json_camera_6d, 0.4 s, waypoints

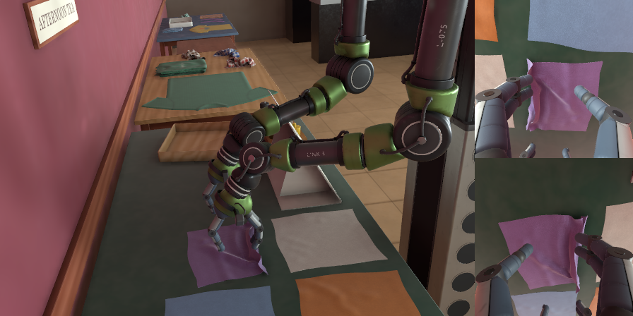R -24 138 1251, 9 90 43, 99 -13 6, 64, tips 0 -41 145, 12 40 146, -12 40 146. L 0 210 1095, 9 90 42, -99 13 -7, 64, tips 0 41 145, 12 -40 147, -12 -40 146. Base. Camera 743, -7 -90 -42
{"right": {"position": [-0.024, 0.138, 1.251], "rotation": [-0.113, -0.417, 0.902, 0.989, -0.133, 0.063], "gripper": 0.064, "thumb": [0.000, -0.041, 0.145], "index": [0.012, 0.040, 0.146], "middle": [-0.012, 0.040, 0.146]}, "left": {"position": [0.000, 0.210, 1.095], "rotation": [0.117, 0.411, -0.904, -0.989, 0.134, -0.067], "gripper": 0.064, "thumb": [0.000, 0.041, 0.145], "index": [0.012, -0.040, 0.147], "middle": [-0.012, -0.040, 0.146]}, "base": [0.000, 0.000, 0.000]}

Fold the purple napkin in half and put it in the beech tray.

{"right": {"position": [-0.031, 0.138, 1.251], "rotation": [-0.113, -0.417, 0.902, 0.989, -0.130, 0.064], "gripper": 0.065, "thumb": [0.000, -0.042, 0.145], "index": [0.012, 0.041, 0.146], "middle": [-0.012, 0.041, 0.146]}, "left": {"position": [-0.007, 0.210, 1.094], "rotation": [0.117, 0.411, -0.904, -0.989, 0.131, -0.068], "gripper": 0.064, "thumb": [0.000, 0.041, 0.145], "index": [0.012, -0.040, 0.147], "middle": [-0.012, -0.040, 0.146]}, "base": [0.000, 0.000, 0.000]}
